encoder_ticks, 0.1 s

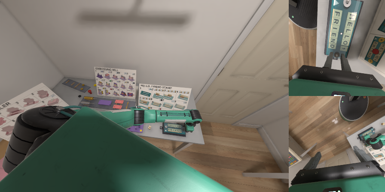R joints 48 77 -24 127 -83 115 -134, 406 -412 494, 0 0 -100, 0 100 0, 110. L joints 39 -4 -67 67 34 -87 -8, 517 -114 54, 0 -1 -100, 93 36 0, 26. Torso joints 841. Base. Head 29 52. Camera 121 33 825, 54 30 -78, 48 -88 0
2591,2923,1772,3488,1109,3352,525,110,2489,2008,1280,2813,2437,1056,1959,26,841,0,0,2048,2374,2635

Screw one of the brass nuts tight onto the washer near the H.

2591,2923,1772,3489,1109,3352,524,110,2492,2008,1283,2824,2439,1044,1963,26,841,0,0,2048,2374,2635
